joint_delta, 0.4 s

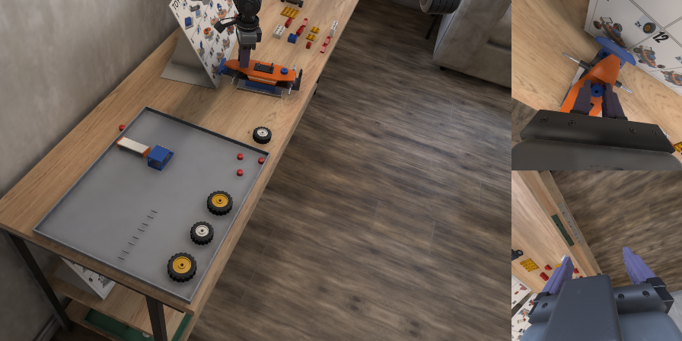R joints 2 8 34 99 18 -106 18, 359 -523 984, 0 0 -100, -94 -34 0, 94. L joints 44 27 -83 80 -64 -36 16, 389 133 844, 0 0 -100, 90 -44 0, 23. Torso joints 614. Base. Camera -526 853 1679, 47 -44 -76, -58 -81 11

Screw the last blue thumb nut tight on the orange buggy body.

R500500501501500499500500 L582492366510545569070492
